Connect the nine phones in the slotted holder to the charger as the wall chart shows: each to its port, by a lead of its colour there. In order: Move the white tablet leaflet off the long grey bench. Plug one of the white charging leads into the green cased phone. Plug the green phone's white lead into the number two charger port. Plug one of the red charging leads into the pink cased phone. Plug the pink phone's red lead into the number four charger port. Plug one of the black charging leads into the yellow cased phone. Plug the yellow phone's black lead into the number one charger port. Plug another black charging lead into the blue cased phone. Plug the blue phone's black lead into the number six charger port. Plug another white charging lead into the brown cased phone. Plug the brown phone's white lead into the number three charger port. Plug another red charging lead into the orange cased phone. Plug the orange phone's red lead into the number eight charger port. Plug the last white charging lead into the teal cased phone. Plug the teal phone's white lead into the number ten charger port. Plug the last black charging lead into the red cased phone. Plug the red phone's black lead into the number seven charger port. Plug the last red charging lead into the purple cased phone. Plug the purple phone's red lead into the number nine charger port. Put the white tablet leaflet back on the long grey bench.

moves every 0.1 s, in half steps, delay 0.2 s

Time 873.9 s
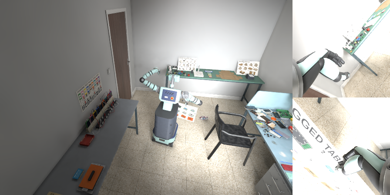C533 R689912806492594467543533584000t512532604i517541605m502543604e718844738 L556764857513593533465536413028t513481604i518440605m504440605e481761790

R498456499e481460495 L498458499e499438489
R498456499e481460495 L498460499e498440493
R500454500e481460495 L498458499e499440494
R501456498e481460495 L498456499e499440494
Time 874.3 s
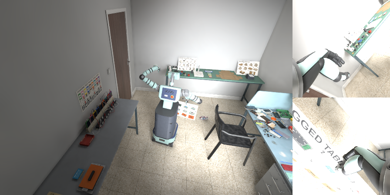C533 R688902807492594467543533584000t512532604i517541605m502543604e714834736 L556753857514593533466536413028t513481604i518440605m504440605e481746786

R498456499e482460496 L500456497e500442497
R498460499e482460496 L500462497e500444497
R498460499e482462496 L498464499500500500500e500444497
R500460497e482462496 L498462499e500444497
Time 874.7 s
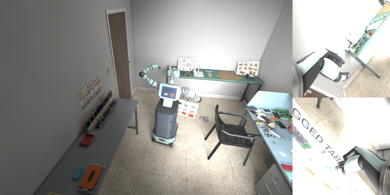C533 R688893807492594467543533584000t512532604i517541605m502543604e710825734 L556744857514593533466536413028t513481604i518440605m504440605e481733784

R500458497e482462496 L498460499e502444497
R500458497e482462496 L498460499500500500500e504442495
R498458499e481462498 L500460500e505440494
R500460497497500500500e478464498 L499462502500500500500e506438492
